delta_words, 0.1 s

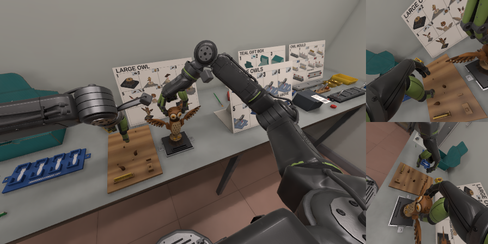R -33 311 397, 1 100 -1, -99 1 -11, 47, tips 14 14 124, 24 76 126, 6 77 125, -10 42 56, -22 42 51. L -206 351 318, 1 100 1, 46 0 -89, 41, tips 15 -19 124, 24 -75 125, 6 -75 125, -10 -40 66, -21 -39 60. Base. Camera 503, 0 68 73, 100 0 0

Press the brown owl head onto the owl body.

R left 1 down 2 away 1 tipnear 1 tipleft 1 close 15t501520497i499489498m500491498r500500500l501499501 L right 0 open 1t500500500i500501500m500500500r500500500l499500500 B500500500
